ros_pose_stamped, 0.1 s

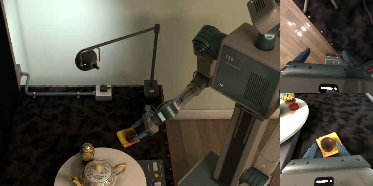R 370 -373 58, 58 -49 -65, -65 -76 -1, 68. L 723 240 97, 0 0 -100, 0 -100 0, 110. Camera 1374 432 1543, -57 -45 -69, -66 75 6
right_pose: {position: {x: 0.3696, y: -0.3734, z: 0.0579}, orientation: {x: 0.852, y: -0.314, z: 0.395, w: 0.142}}
right_gripper: {position: 0.0679}
left_pose: {position: {x: 0.7234, y: 0.2398, z: 0.0966}, orientation: {x: -1.000, y: -0.001, z: 0.001, w: 0.001}}
left_gripper: {position: 0.1100}

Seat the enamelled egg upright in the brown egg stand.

right_pose: {position: {x: 0.3993, y: -0.3684, z: 0.0904}, orientation: {x: 0.851, y: -0.348, z: 0.372, w: 0.128}}
right_gripper: {position: 0.0738}
left_pose: {position: {x: 0.7234, y: 0.2401, z: 0.0964}, orientation: {x: -1.000, y: -0.001, z: 0.000, w: 0.001}}
